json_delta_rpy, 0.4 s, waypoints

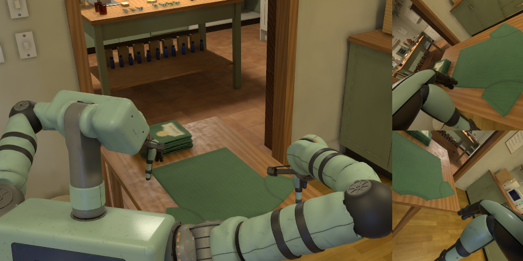R 427 -383 212, 0 0 -100, 100 0 0, 81, tips 13 -10 103, 18 89 104, 3 90 105. L 467 23 227, 0 0 -100, -100 0 0, 81, tips 13 10 103, 18 -89 104, 3 -90 105. Base. Camera -567 -400 903, 86 24 -45, 25 -97 -5

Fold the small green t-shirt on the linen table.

{"right": {"position": {"x": 0.5, "y": -1.0, "z": -0.7}, "rotation": {"roll": 0.1, "pitch": 0.1, "yaw": 0.0}}, "left": {"position": {"x": 0.2, "y": -0.7, "z": 0.1}, "rotation": {"roll": 0.1, "pitch": 0.0, "yaw": 0.0}}, "base": {"forward": -0.1, "left": 26.4, "turn_left": -2.6}}
